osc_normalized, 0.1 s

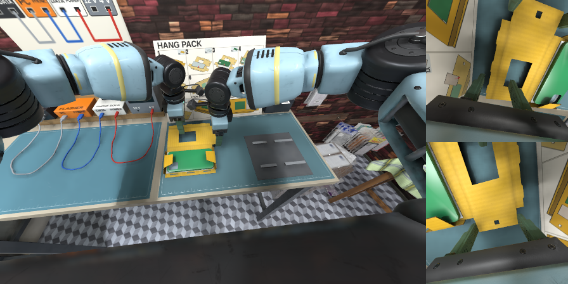R 553 -62 30, 11 0 -99, 99 -1 11, 85. L 596 71 42, 0 0 -100, -100 1 0, 52. Base. Head -6 52. Camera 190 -8 440, 61 -7 -79, -11 -99 0

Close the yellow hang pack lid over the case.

[0.000, 0.000, 0.000, 0.000, 0.000, 0.000, -0.48, -0.004, 0.006, -0.044, 0.000, 0.000, 0.000, 0.23, 0.000, 0.000, 0.000, 0.000, 0.000]
